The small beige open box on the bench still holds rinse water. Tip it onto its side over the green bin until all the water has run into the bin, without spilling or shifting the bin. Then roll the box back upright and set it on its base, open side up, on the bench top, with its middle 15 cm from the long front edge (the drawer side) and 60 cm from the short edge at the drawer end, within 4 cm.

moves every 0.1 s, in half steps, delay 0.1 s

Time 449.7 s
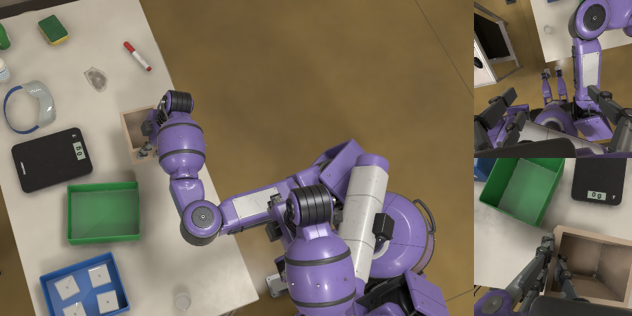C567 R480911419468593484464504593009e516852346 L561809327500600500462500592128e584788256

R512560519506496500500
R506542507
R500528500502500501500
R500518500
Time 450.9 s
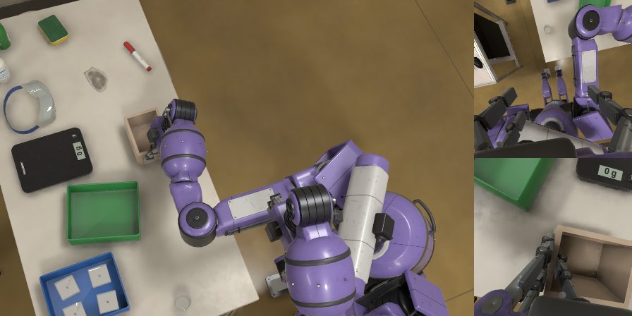C567 R482925422468594487462500592009e516860348 L561809327500600500462500592128e584788256

R500498500500500500500
hold
hold
hold
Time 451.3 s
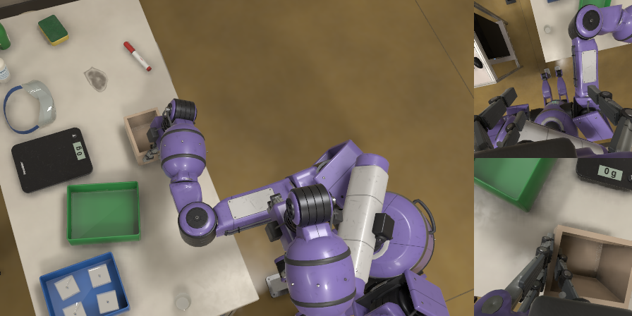C567 R482925422468594487462500592009e516860348 L561809327500600500462500592128e584788256

hold
hold
R500500500500500500521
hold
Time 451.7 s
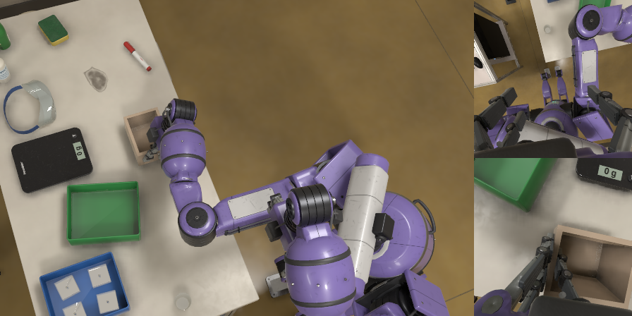C567 R482925422468594487462500592009e516860348 L561809327500600500462500592128e584788256

hold
hold
hold
hold
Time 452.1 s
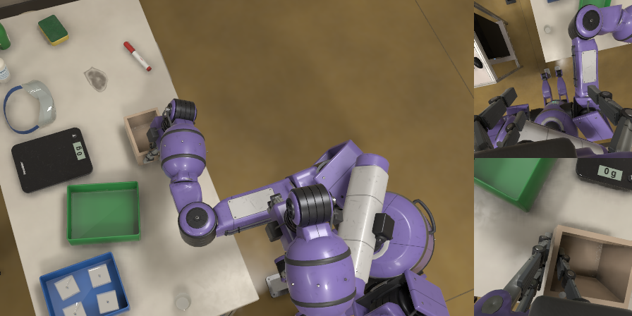C567 R482925422468594487462500592030e516860348 L562809327500600500462500592128e584788256

R502496501500500500532
R507486502
R512464505
R519436507
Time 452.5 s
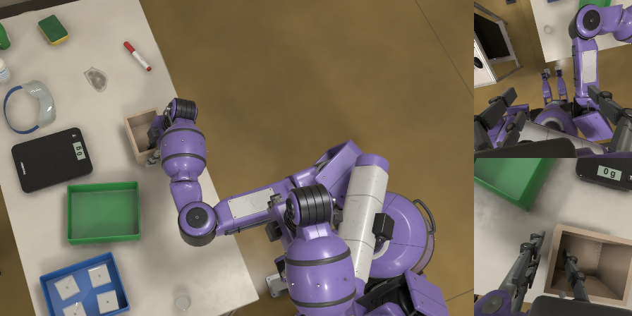C567 R483923423468594487462500592062e516858348 L561809327500600500462500592128e584788256

R523414508
R522402510
R517400509e504410507
R512404505e508410506
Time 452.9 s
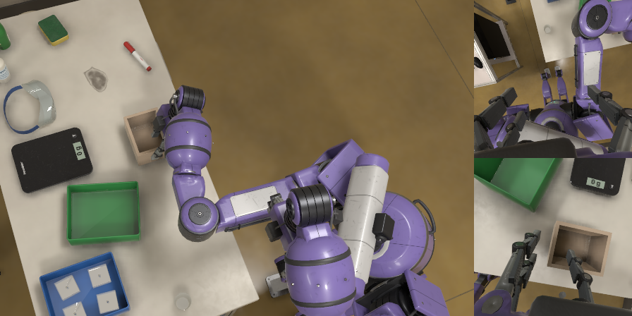C567 R488903425468594487462500592062e516843349 L562809327500600500462500592128e584788256

R507420504e508436506
R502446501e509454503
R500470500e507464504
R500490500
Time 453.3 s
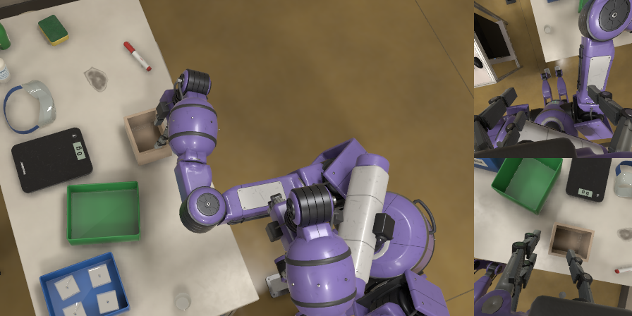C567 R489888425468594487462500592062e518832350 L562808327500600500462500592128e584787256

hold
R500500500
hold
hold
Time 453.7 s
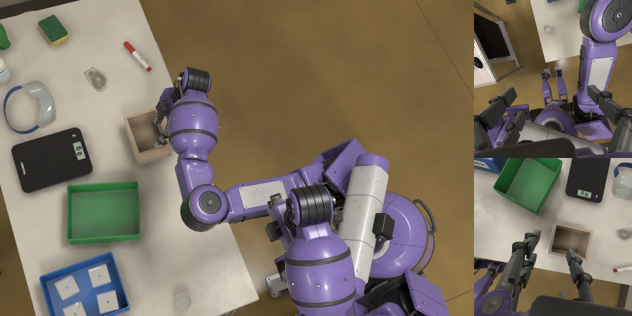C567 R489887425468594487462500592062e518831350 L561809327500600500462500592128e584788256

hold
hold
hold
hold
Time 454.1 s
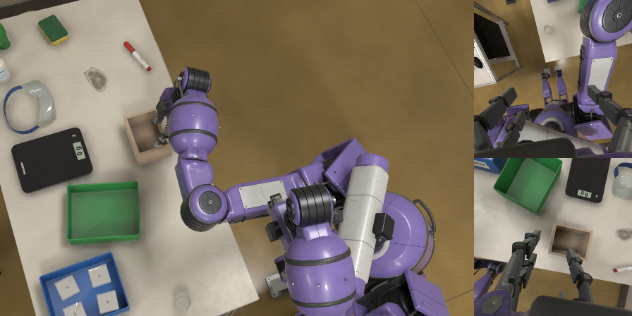C567 R489887425468594487462500592062e518831350 L562809327500600500462500592128e584787256

hold
hold
hold
hold
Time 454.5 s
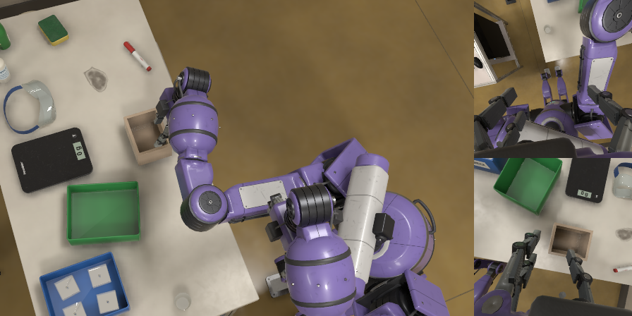C567 R489887425468594487462500592062e518831350 L562809327500600500462500592128e584787256

hold
hold
hold
hold
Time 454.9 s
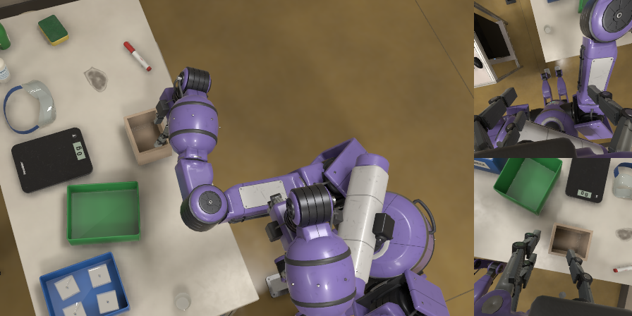C567 R489887425468594487462500592062e518831350 L562809327500600500462500592128e584787256

hold
hold
hold
hold
